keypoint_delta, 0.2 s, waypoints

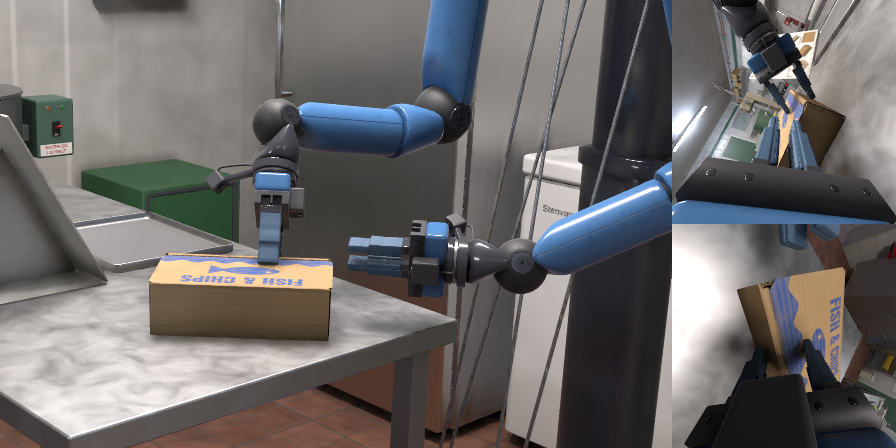R -78 448 1521, -1 80 -60, 1 -60 -80, 53. L 45 420 1491, -99 0 13, 2 98 19, 17. Base. Camera 512, 1 25 97, 100 -4 0

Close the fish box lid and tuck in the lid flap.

R499507499503500505503509510 L500499499500500501499500501 B500500500
